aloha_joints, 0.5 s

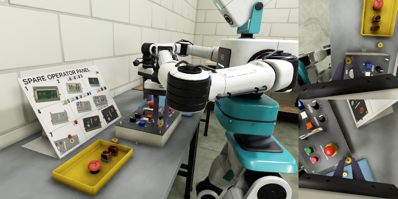R joints 96 43 -93 101 -86 90 -166, 468 -200 95, 0 0 -100, 69 -73 0, 25. L joints 84 38 -79 120 89 -99 166, 372 129 94, 0 1 -100, 100 -9 0, 25. Torso joints 355. Base. Camera 336 829 407, 11 -95 -30, -99 -13 3
[1.471, 0.666, -1.381, 2.088, 1.562, -1.726, 2.890, 0.19, 1.671, 0.757, -1.626, 1.754, -1.497, 1.574, -2.905, 0.19, 0.355, 0.000, 0.000, 0.000]

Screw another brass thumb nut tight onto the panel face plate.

[1.471, 0.667, -1.384, 2.090, 1.560, -1.715, 2.900, 0.00, 1.667, 0.751, -1.626, 1.753, -1.500, 1.568, -2.902, 0.00, 0.355, 0.000, 0.000, 0.000]
